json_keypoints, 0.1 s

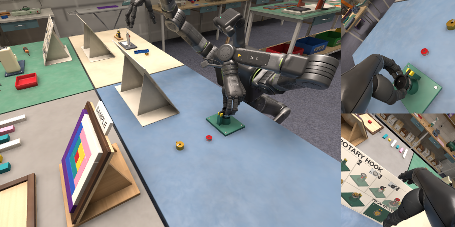R 578 -180 358, 0 0 -100, 100 0 0, 96, tips 15 -12 123, 21 106 124, 4 106 125, -13 107 122, -28 104 102. L 429 258 80, 0 0 -100, -39 -92 0, 30, tips 14 -24 124, 24 -69 126, 6 -68 125, -10 -43 56, -22 -41 51. Base. Camera 963 714 568, -40 -69 -60, -86 52 -3
{"right": {"points": [578.4, -179.5, 477.7, 520.1, -179.5, 357.9, 636.1, -179.6, 357.6], "thumb": [15.0, -12.0, 123.1], "index": [21.1, 105.6, 124.2], "middle": [4.0, 106.3, 125.3], "ring": [-12.5, 106.7, 121.6], "little": [-28.2, 104.3, 102.2]}, "left": {"points": [428.6, 257.9, 199.9, 418.9, 235.2, 79.8, 438.3, 281.0, 79.9], "thumb": [14.2, -23.9, 124.4], "index": [23.9, -69.1, 125.5], "middle": [6.5, -68.2, 125.1], "ring": [-10.3, -42.5, 55.9], "little": [-21.7, -41.4, 51.1]}, "base": [0.0, 0.0, 0.000]}

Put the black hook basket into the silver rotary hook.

{"right": {"points": [578.5, -179.6, 477.7, 520.2, -179.6, 357.8, 636.2, -179.7, 357.5]}, "left": {"points": [428.3, 257.7, 197.7, 421.6, 242.1, 77.6, 435.2, 273.9, 77.7], "thumb": [17.2, -39.9, 120.4], "index": [22.2, -58.2, 122.4], "middle": [6.2, -60.9, 122.6], "ring": [-10.5, -42.9, 55.7], "little": [-21.0, -40.6, 51.7]}, "base": [0.1, 0.0, 0.000]}
